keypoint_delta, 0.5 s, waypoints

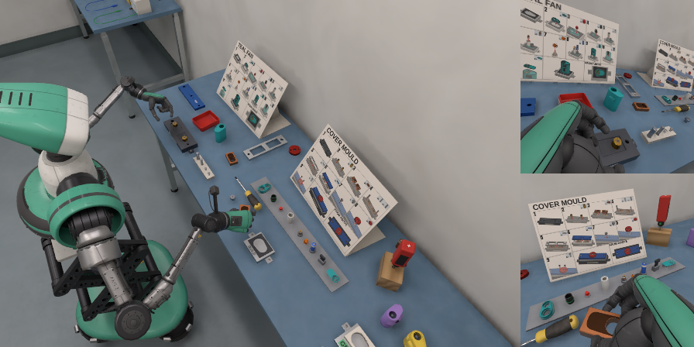R -42 1097 715, 9 74 66, 99 -1 -13, 22, tips 15 19 124, 16 66 126, 7 45 63, -10 43 56, -22 42 51. L -424 1109 1240, 36 58 -73, -90 -1 -45, 30, tips 15 -16 125, 16 -78 125, 6 -44 74, -10 -40 66, -22 -39 60. Base. Camera 1237, 1 77 63, 100 -1 0

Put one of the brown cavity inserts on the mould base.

R412496673478500494448500510t502518496i502483494m500500500r500500500l500500500 L500500500496500498504500502t500500500i500500500m500500500r500500501l501500500 B500500500
